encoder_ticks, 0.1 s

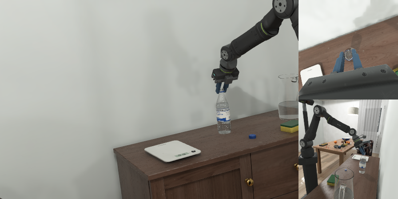R joints -50 37 76 -10 33 -163, 493 530 1006, 43 37 -82, 64 -77 0, 25. Camera -1491 32 1421, 90 39 -20, 37 -92 -12
1479,2468,2914,1931,2424,194,25

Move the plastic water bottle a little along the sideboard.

1479,2468,2915,1931,2423,194,50
